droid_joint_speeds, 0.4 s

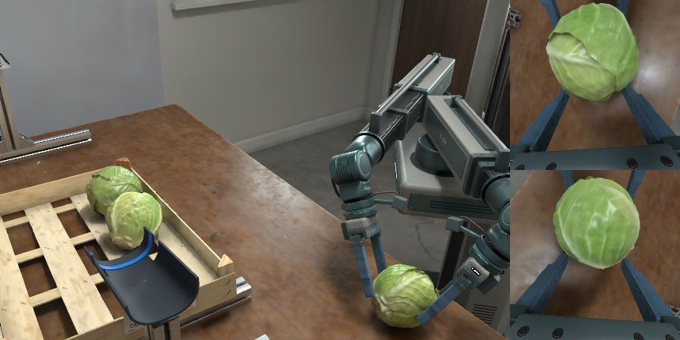R joints -70 127 133 29 -71 83, 203 561 57, -32 47 -82, 38 86 34, 80. L joints 100 3 12 32 -89 52, 105 605 52, 53 11 -84, -37 -86 -34, 80. Torso joints 524. Camera 309 1359 752, 15 -85 -50, -98 -19 1

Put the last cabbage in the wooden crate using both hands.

[0.01, -0.004, -0.004, -0.03, 0.01, 0.01, 0.00, 0.01, -0.003, -0.004, -0.02, 0.03, 0.00, 0.00, 0.077]
